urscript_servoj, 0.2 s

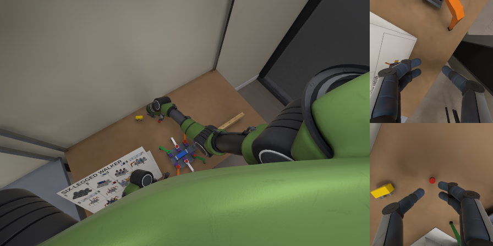R joints -24 16 61 30 -46 129, 547 28 79, 2 -1 -100, -51 -86 0, 27, tips 0 -23 146, 12 21 147, -12 22 147. L joints -43 -40 117 39 -87 73, 106 107 116, 0 1 -100, -81 -59 -1, 40, tips 0 29 146, 12 -28 147, -12 -28 147. Torso joints 845. Base. Camera 87 -16 1006, 36 -12 -93, -32 -95 0
servoj([-0.4202, 0.2790, 1.0623, 0.5204, -0.7954, 2.2542]) # right
rq_move(200) # right
set_thumb([0.000, -0.023, 0.146]) # right
set_index([0.012, 0.021, 0.147]) # right
set_middle([-0.012, 0.022, 0.147]) # right
servoj([-0.7474, -0.7047, 2.0396, 0.6751, -1.5109, 1.2757]) # left
rq_move(174) # left
set_thumb([0.000, 0.029, 0.146]) # left
set_index([0.012, -0.028, 0.147]) # left
set_middle([-0.012, -0.028, 0.147]) # left
set_torso([0.845])
set_base([0.000, 0.000, 0.0000])

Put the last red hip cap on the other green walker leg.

servoj([-0.4345, 0.3277, 0.9184, 0.4980, -0.6727, 2.3540]) # right
set_thumb([0.000, -0.022, 0.145]) # right
set_index([0.012, 0.022, 0.147]) # right
servoj([-0.7485, -0.7052, 2.0397, 0.6758, -1.5097, 1.2761]) # left
set_thumb([0.000, 0.030, 0.146]) # left
set_base([0.000, 0.000, 0.0001])
